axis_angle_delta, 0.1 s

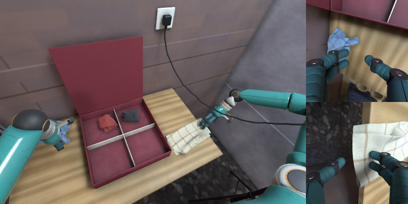R 458 -353 737, 1 56 -83, 1 83 56, 45, tips 0 -32 146, 12 31 147, -12 31 146. L 659 328 887, 38 2 -93, -92 -7 -38, 30, tips 0 24 146, 12 -23 147, -12 -23 147. Base. Camera 252 191 1447, 53 -39 -75, -51 -85 8

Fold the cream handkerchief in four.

right position: 0.0 0.0 0.0; rotation: 0.99 0.11 0.00 1.2; gripper: 3.8; thumb: 0.0 0.4 0.0; index: 0.0 -0.4 -0.1; middle: 0.0 -0.5 0.0
left position: 0.0 0.0 0.0; gripper: 3.0; thumb: 0.0 0.0 0.0; index: 0.0 0.0 0.0; middle: 0.0 0.0 0.0
base: 0.0 0.0 0.0
